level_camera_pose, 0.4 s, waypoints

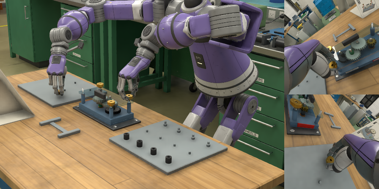R -314 627 1748, 0 100 0, -9 0 -100, 18, tips 15 28 124, 24 61 126, 7 62 125, -10 41 57. L -39 566 1537, 0 100 0, 72 0 70, 19, tips 15 -30 124, 24 -63 125, 7 -64 125, -10 -43 56. Base. Camera 662, 0 34 94, 100 -1 0
R421657687500600500491500400018t500500500i500500500m500500500r500500500 L490642634500600500572500570019t500500500i500500500m500500500r500500500 B500500500

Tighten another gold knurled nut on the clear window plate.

R424640684500600499505499400004t501511497i499493498m500496498 L490642634500600500572500570004t501492498i499505499m499504499
